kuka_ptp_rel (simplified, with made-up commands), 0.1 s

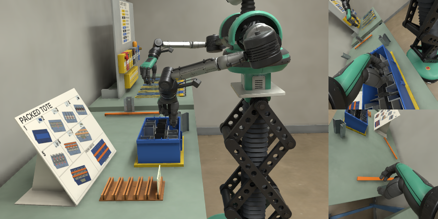R joints 46 70 -42 90 104 -68 -51, 481 -343 177, 0 0 -100, 50 87 0, 24, tips 15 27 124, 23 66 125, 6 67 125, -10 40 66, -21 40 59. L joints 45 88 -62 115 119 -58 -73, 334 278 123, -3 -3 -100, -9 100 -3, 12, tips 15 -33 124, 23 -60 125, 6 -60 125, -10 -40 66, -21 -39 59. Torso joints 357. Base. Camera 278 1549 507, 7 -97 -25, -100 -6 -4

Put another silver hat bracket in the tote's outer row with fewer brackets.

R: PTP_REL {A1 0.56, A2 -0.90, A3 -0.35, A4 -0.70, A5 -2.03, A6 1.42, A7 3.45}
R: GRIP(24.0)
L: PTP_REL {A1 0.53, A2 0.48, A3 0.60, A4 0.51, A5 0.37, A6 -0.75, A7 0.63}
L: GRIP(18.8)
L: SET_thumb({thumb_x 0.1, thumb_y 6.1, thumb_z 0.0})
L: SET_index({index_x -0.1, index_y -5.3, index_z 0.2})
L: SET_middle({middle_x 0.1, middle_y -6.3, middle_z 0.0})
